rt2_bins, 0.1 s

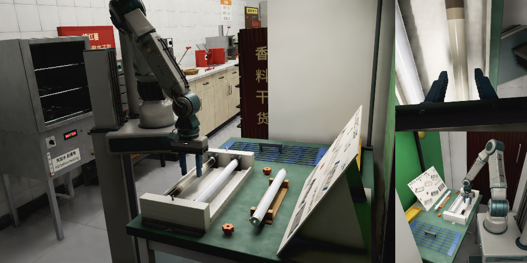R 234 -355 53, 0 0 -100, -93 36 0, 44. Base. Camera 360 -1363 485, -9 96 -28, 99 8 -7

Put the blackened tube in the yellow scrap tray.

0 128 128 125 127 128 128 177 128 128 128
